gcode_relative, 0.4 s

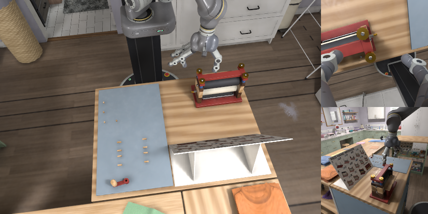R 492 227 238, 9 -10 -99, -31 -95 7, 112, tips 0 -73 176, 30 124 158, 0 63 178, -30 124 158. Base. Camera 1213 -7 1055, -54 4 -84, 13 99 -4

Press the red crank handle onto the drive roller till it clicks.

G91 G1 X58.2 Y-97.7 Z-2.8 A-4.7 B-5.3 C-6.8 S81.3
M100 (thumb) 0.0 10.3 -0.4
M100 (middle) 0.0 -14.2 0.0
